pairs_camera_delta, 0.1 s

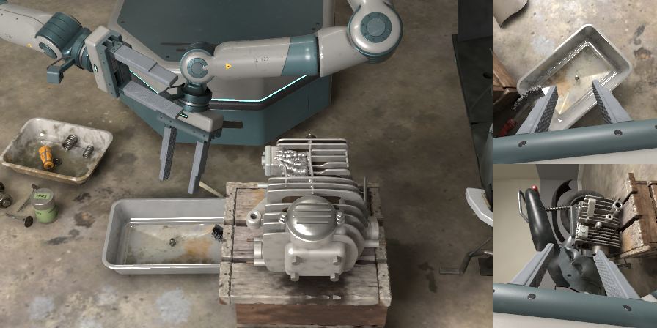R -129 -119 1331, 82 45 -35, 3 57 82, 77. L -139 34 1600, -19 89 41, -83 -37 42, 64. Camera 1313, -3 -71 -70

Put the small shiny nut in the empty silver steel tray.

done
